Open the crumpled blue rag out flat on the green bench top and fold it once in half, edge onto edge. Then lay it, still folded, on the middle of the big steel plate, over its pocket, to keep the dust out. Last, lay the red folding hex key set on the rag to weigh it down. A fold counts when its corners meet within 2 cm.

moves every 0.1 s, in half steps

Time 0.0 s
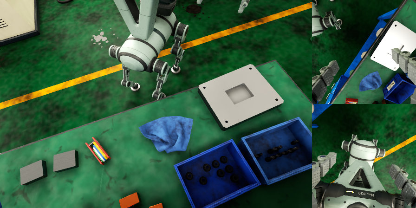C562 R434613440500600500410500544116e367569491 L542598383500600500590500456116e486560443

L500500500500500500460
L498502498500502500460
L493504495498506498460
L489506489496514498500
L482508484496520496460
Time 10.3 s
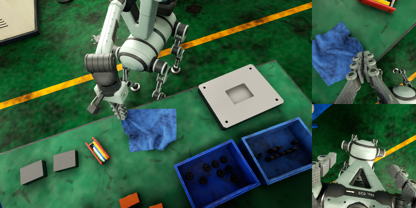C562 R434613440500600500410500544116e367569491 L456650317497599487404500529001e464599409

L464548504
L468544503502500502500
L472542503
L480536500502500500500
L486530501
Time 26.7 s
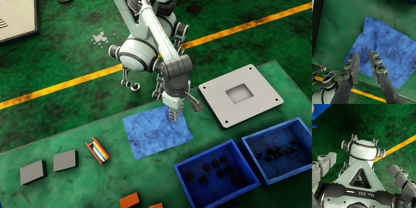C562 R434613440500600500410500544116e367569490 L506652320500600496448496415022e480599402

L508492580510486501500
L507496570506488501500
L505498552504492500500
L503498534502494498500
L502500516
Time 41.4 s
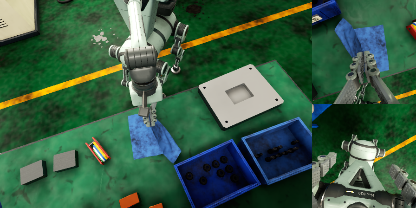C562 R434613440500600500410500544116e367569490 L483640306497597475403491478002e476597405

L464508506501534494500
L467506507501532492500
L471508507501528494500
L475508507502526496500
L482506506502518496500
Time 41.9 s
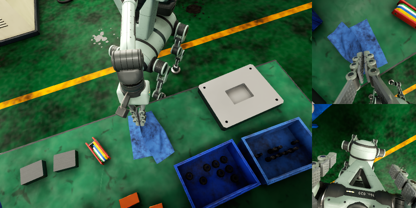C562 R434613440500600500410500544116e367569490 L474643308496597478400498509002e474597406

L488502503502512498500
L494500501
hold
hold
hold
L496500502500504498500
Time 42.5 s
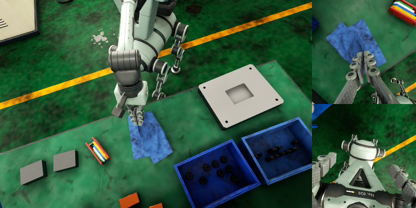C562 R434613440500600500410500544116e367569490 L473643309496598479401498513002e473597406

L490500505500508498500
L481500510500514496500
L475500513500522496500
L469504515501528494500
L469508515503530494500
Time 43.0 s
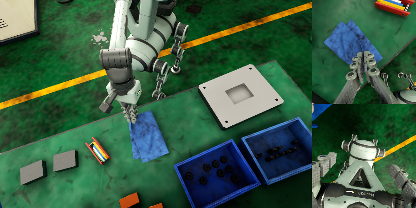C562 R434613440500600500410500544116e367569490 L467644312496598480405503532002e469596408

L469512515506526495500
L473512513506522495500
L483510508504518496500
L490508505504510498500
L494504503502504500500
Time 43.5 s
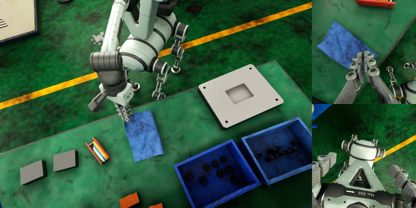C562 R434613440500600500410500544116e367569490 L461646314497599484412504547002e467598408

L498502500
hold
hold
L500504502502502498500
L501512506503502494500
L501522510505504489500
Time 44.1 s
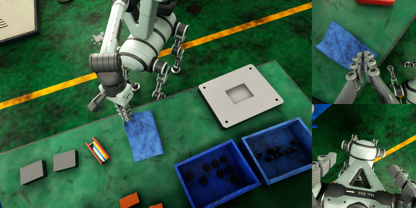C562 R434613440500600500410500544116e367569490 L461647315498599486412506548002e467599408

L499528514507506485500
L498534516506506481500
L498538518504506479500
L500540518500506482500
L502536516498506484500
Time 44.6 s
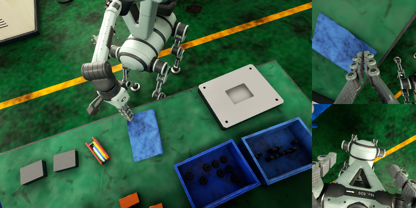C562 R434613440500600500410500544116e367569490 L461657319514598489417517553002e458603411

L501530514497504486500e466500526
L501526510495502490500e472498523
L501516506495502494500
L500510504
L500504500
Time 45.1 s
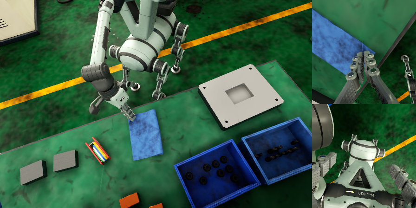C562 R434613440500600500410500544116e367569490 L461663322521597485420526555002e452604416

hold
hold
hold
L500500500500500500528
hold
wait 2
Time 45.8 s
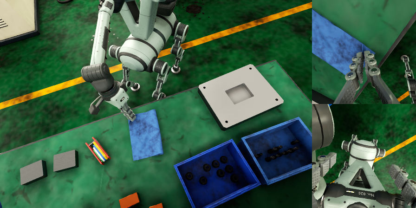C562 R434613440500600500410500544116e367569490 L461663322521597485420526555008e452604416

hold
hold
hold
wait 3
L500500500502500502500
L500500500505500506500
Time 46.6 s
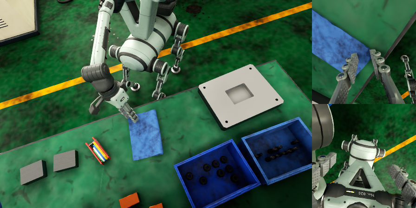C562 R434613440500600500410500544116e367569490 L461663322521597486420525555030e452604415

L500500500509500513500
L500500498512500519500
L500502498514500521500
L498504500516500522500
L494504503514500521500
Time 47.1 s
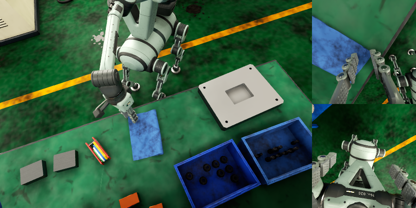C562 R434613440500600500410500544116e367569490 L461663322506600496418507556030e462604408

L490502505510500515500
L485500508505500510500e501508494
L481500510502500504500
L479504510
L481504510
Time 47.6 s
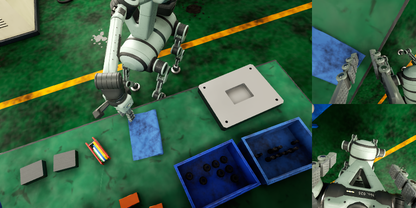C562 R434613440500600500410500544116e367569490 L457664324496600503418495557030e463605407

L487504507
L490506505
hold
L498508502
hold
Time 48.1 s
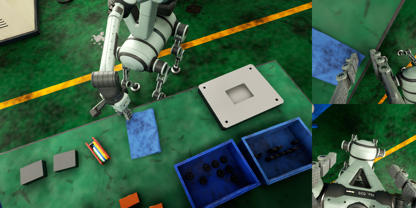C562 R434613440500600500410500544116e367569490 L454665325497600502418496557030e461605408

L498508500502500502500
hold
hold
L500502500
L502494500
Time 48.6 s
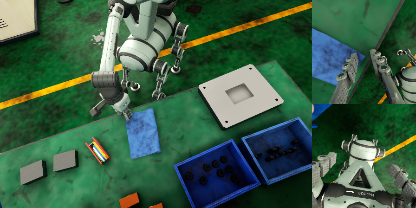C562 R434613440500600500410500544116e367569490 L454664325496600503418495557030e461605408

L508480495
L513468493
L515464490
L515466490
L513476493
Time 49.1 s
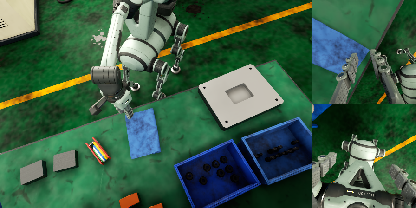C562 R434613440500600500410500544116e367569490 L458656323496600503418495557030e466604406

L510486495
L504494498
hold
hold
hold
L500508500
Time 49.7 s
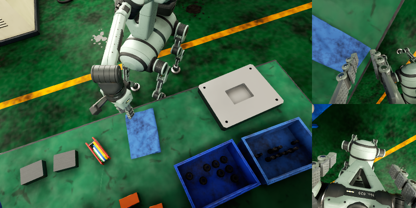C562 R434613440500600500410500544116e367569490 L459655322496600503418495557030e468604405

L498516500
L494524501
L490530503
L486528505
L485522510
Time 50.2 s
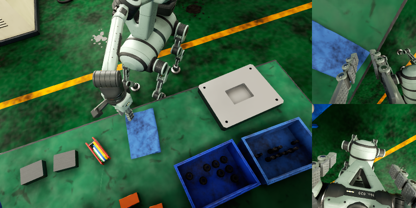C562 R434613440500600500410500544116e367569490 L457661323496600503418495556030e465605406

L481514512
L479506512
L481502512
L487500509
L491500507
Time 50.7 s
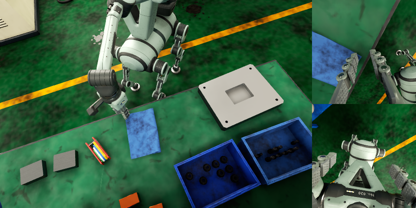C562 R434613440500600500410500544116e367569490 L452663326496600503418495557030e460604409

L492500505
hold
hold
hold
L502502500
L500504500
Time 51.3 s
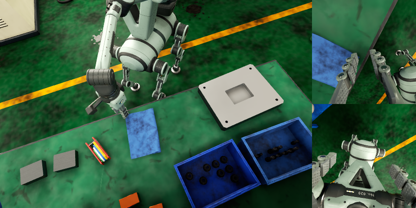C562 R434613440500600500410500544116e367569490 L451663327496600503418495557030e459604410

L500506500
L500506500
L500508500
L500508500
L502508500
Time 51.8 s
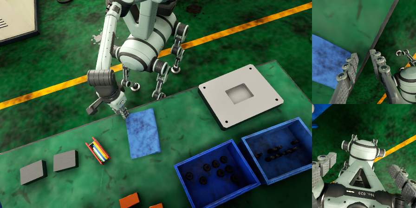C562 R434613441500600500410500544116e367569490 L451665327496600503418495557030e459605410

hold
L500508500
hold
hold
L500500500
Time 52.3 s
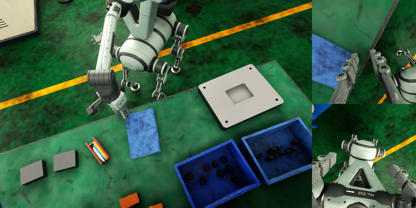C562 R434613440500600500410500544116e367569490 L451665327496600502418495557030e459605410

L504490498
L515472492
L525458489
L529456489
L531460487
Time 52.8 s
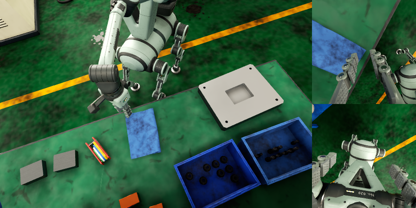C562 R434613440500600500410500544116e367569490 L457656324496600503418495557030e464603407

L527470487
L519482490
L510494495
hold
L500500500
hold
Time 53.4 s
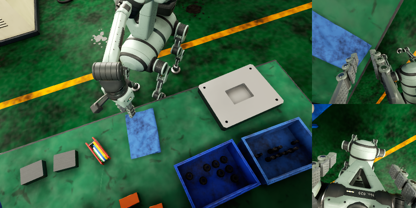C562 R434613440500600500410500544116e367569490 L460652322496600503418495557030e469603405

L500500500500498500494
L504500498500496498500
L510498495498492498500
L517498492496484498500
L523498490496478498500
